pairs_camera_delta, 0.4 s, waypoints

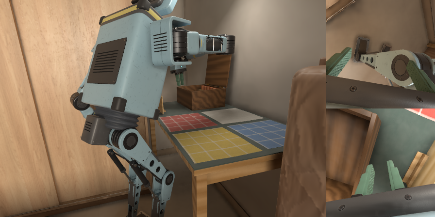R 115 -165 1133, 17 96 22, -69 27 -67, 26. L -248 336 1230, 53 84 10, 70 -36 -62, 110. Base. Camera 1073, -6 -97 -24

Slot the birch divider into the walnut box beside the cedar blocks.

R: position x=-116 y=+8 z=-1 rotation rx=+4.8 ry=+24.9 rz=+11.4 | L: position x=+0 y=+0 z=+0 | base forward=+0 left=+0 turn_left=+0.0
